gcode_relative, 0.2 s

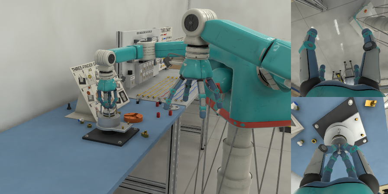R 539 -187 138, -7 -5 -100, 26 96 -6, 6, tips 0 -12 123, 11 0 123, 0 7 122, -8 0 122. L 339 366 305, 0 0 -100, 0 -100 0, 126, tips 0 73 123, 73 0 123, 0 -73 123, -73 0 123. Base. Camera 598 1110 536, -17 -95 -26, -99 16 3

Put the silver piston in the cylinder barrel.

T1 G91 G1 X0.2 Y-0.5 Z-3.0 A0.0 B0.0 C0.0 S0.0
T1 M100 (index) 0.0 0.0 0.9
T1 M100 (middle) 0.0 0.0 1.2
T1 M100 (ring) 0.0 0.0 0.9
